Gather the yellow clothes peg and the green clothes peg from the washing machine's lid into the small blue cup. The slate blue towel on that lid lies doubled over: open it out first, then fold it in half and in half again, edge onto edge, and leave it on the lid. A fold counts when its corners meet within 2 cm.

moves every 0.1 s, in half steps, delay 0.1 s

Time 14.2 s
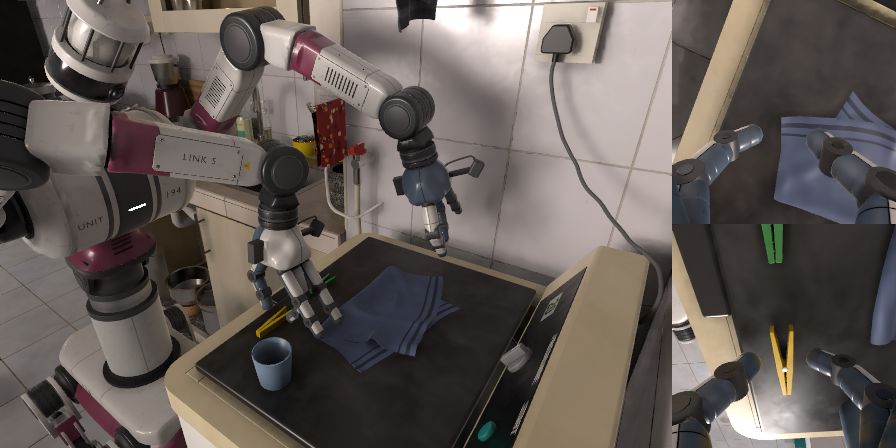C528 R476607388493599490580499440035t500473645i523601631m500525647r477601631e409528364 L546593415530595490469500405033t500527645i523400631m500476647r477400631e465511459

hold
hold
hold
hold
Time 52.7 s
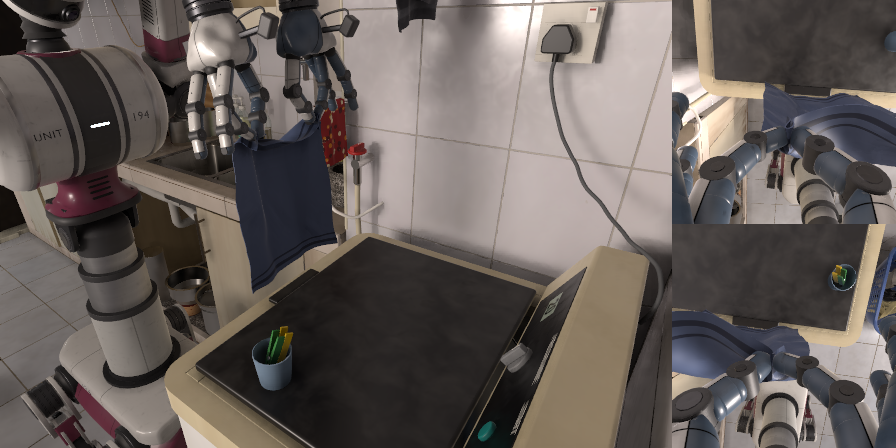C528 R470537396522597489458499409000t500482645i523578645m500499645r477577645e385487370 L492537424510599493440500420000t500514646i523422645m500497647r477422645e424464475

hold
hold
hold
hold
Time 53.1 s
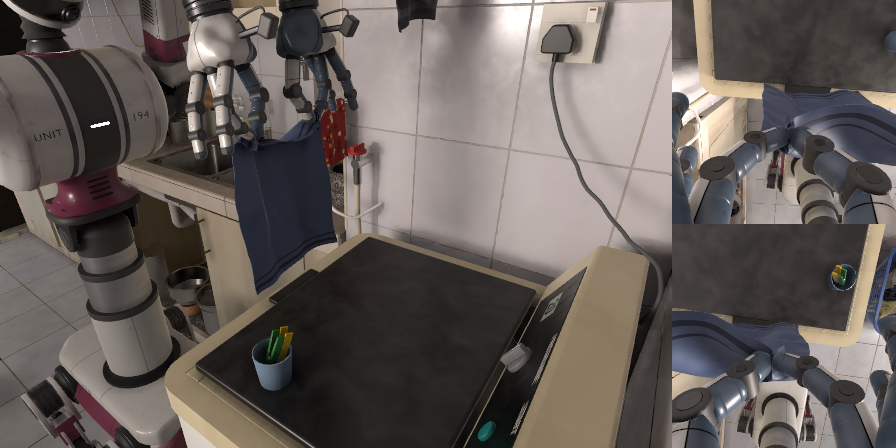C528 R470537396522597489458499409000t500482645i523578645m500499645r477577645e385487370 L492537424510599493440500420000t500514646i523422645m500497647r477422645e424464475

hold
hold
hold
hold
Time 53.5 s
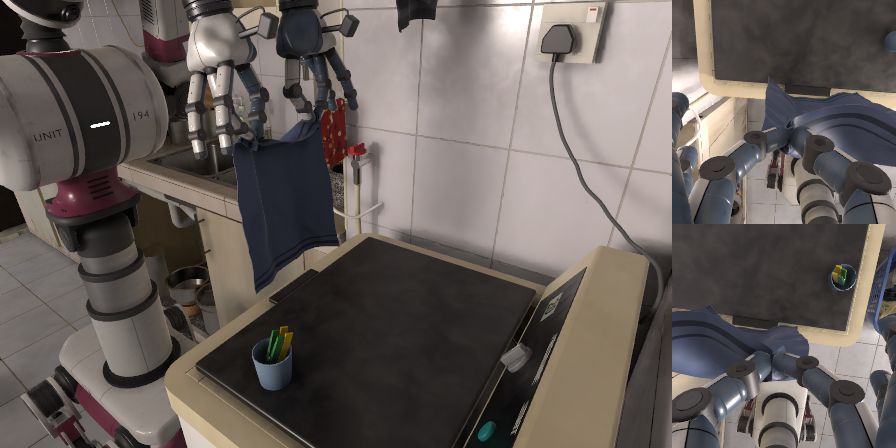C528 R470537396522597489458499409000t500482645i523578645m500499645r477577645e385487370 L492537424510599493440500420000t500514646i523422645m500497647r477422645e424464475

hold
hold
hold
hold
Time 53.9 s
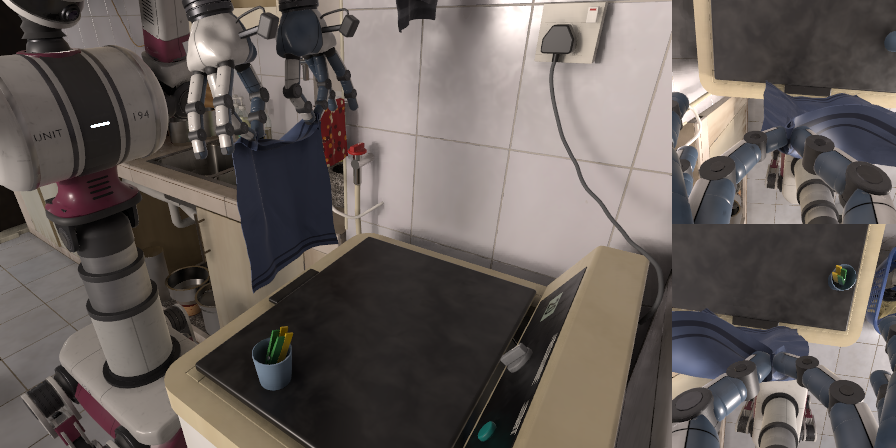C528 R470537396522597489458499409000t500482645i523578645m500499645r477577645e385487370 L492537424510599493440500420000t500514646i523422645m500497647r477422645e424464475

hold
hold
hold
hold
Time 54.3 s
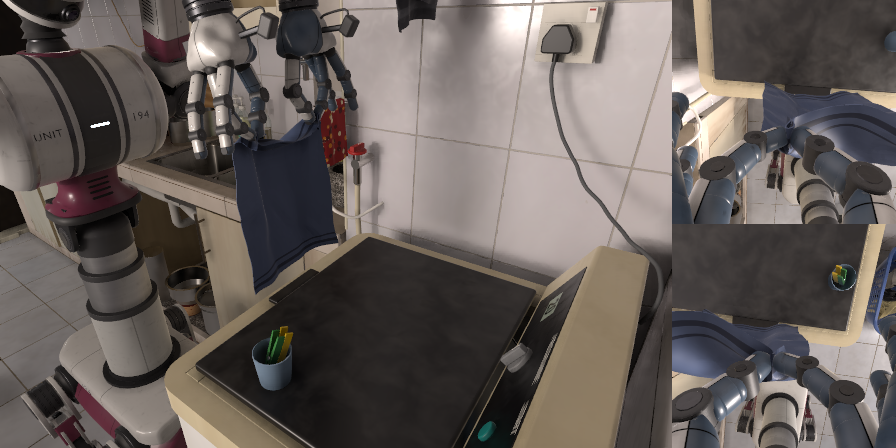C528 R470537396522597489458499409000t500482645i523578645m500499645r477577645e385487370 L492537424510599493440500420000t500514646i523422645m500497647r477422645e424464475

hold
hold
hold
hold
hold
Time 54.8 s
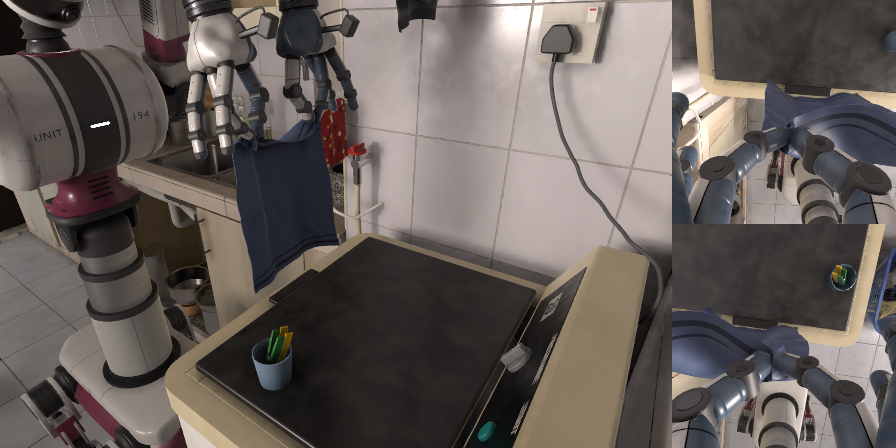C528 R470537396522597489458499409000t500482645i523578645m500499645r477577645e385487370 L492537424510599493440500420000t500514646i523422645m500497647r477422645e424464475

hold
hold
R497514503 L497514503
R494530503 L493530504499500501500
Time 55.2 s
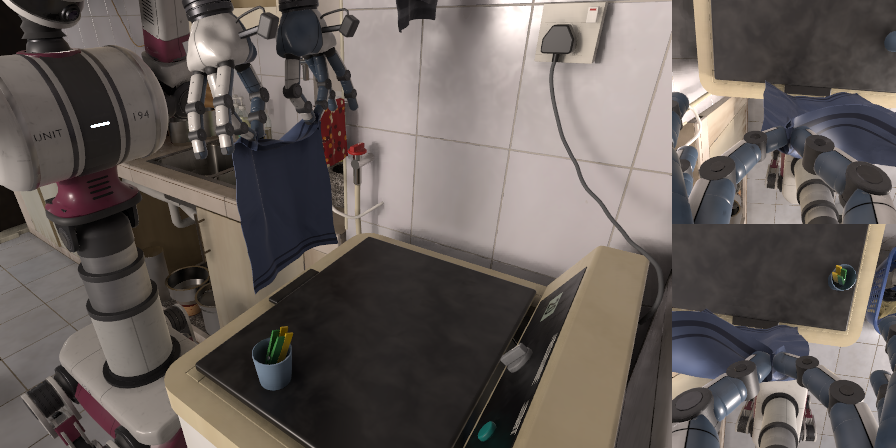C528 R470537396522597489458499409000t500482645i523578645m500499645r477577645e385487370 L492537424510599493440500420000t500514646i523422645m500497647r477422645e424464475

R497548500e501514484 L494546503
R504556496500500497500e507522481 L504556496499500499500
R525558480498500493500 L525558480497500494500
R546554464497500492500 L546552464494500492500
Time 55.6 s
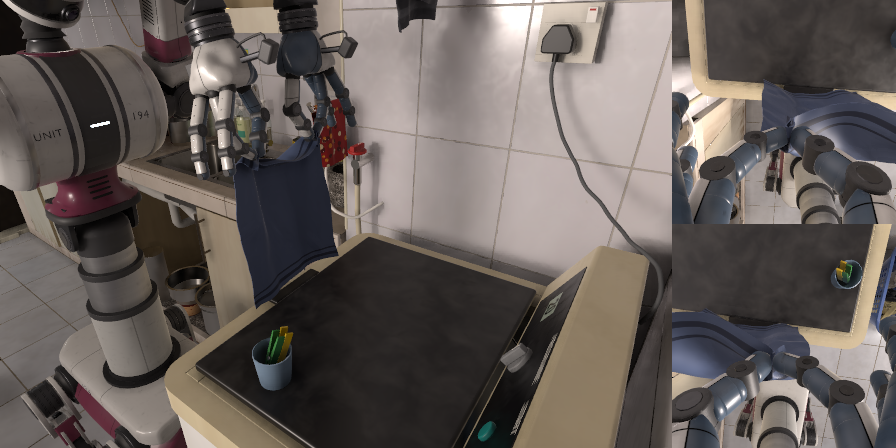C528 R471547396523597489458500409000t500482645i523578645m500499645r477577645e387491366 L492547424510599492440500420000t500514646i523422645m500497647r477422645e426466472

R560548455496500490500t500517493m500480487 L560546455493500490500t500480490m500526484
R564544453493502487500t500520491m500476483e527534498 L563546455493500490500t500477488m500530480
R563546455491502486500t500523489m500472479e527536498 L561546456493500490500t500474486m500534477
R559550456488502486500t500526487m500468475e528536502 L561548456491500489500t500471483m500537472
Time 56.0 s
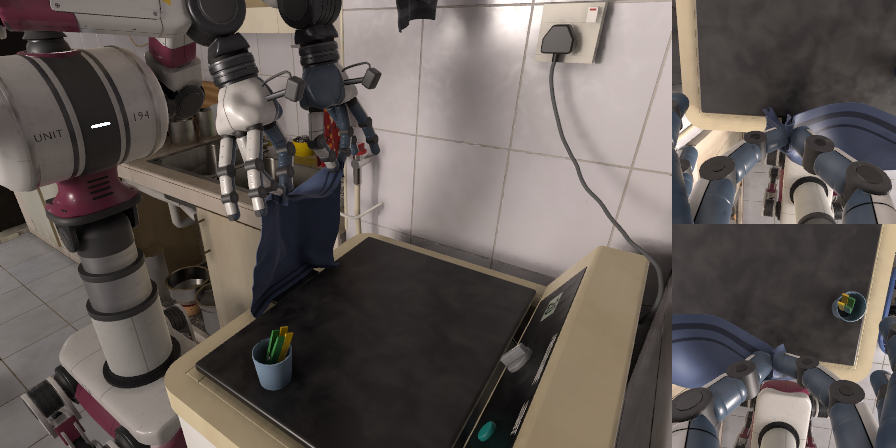C528 R481556388529595486457499410000t500482645i523578645m500499644r477577645e391496366 L503556416515598488439500420000t500514646i523422645m500497647r477422645e434471467

R557554458488502486500t500529485m500465471 L559552456491500489500t500468481m500540468
R556558459487502485500t500531482m500462467 L557556458491500489500t500466478m500543463
R554558458487502485500 L557556458491498489500
R553558459488502483500 L556558459493498490500
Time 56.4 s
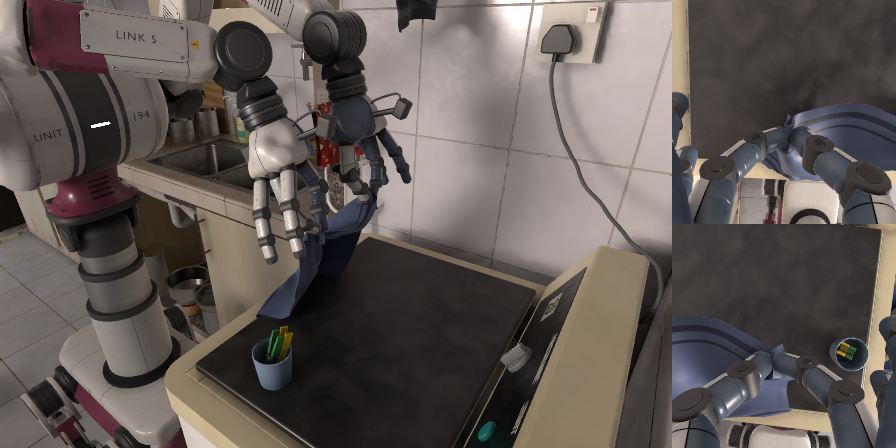C528 R494567378537590478456496410000t500482644i523578645m500498644r477577645e397504367 L515567406522596483439500421000t500513646i523422645m500497646r477422645e444480460

R554560461487502482500 L554560461493500490500
R554562461488502480500e524546507 L554562461491500489500
R552562461488502480500e523550505 L556562462490500487500
R549564461490502479500 L553562462490500487500
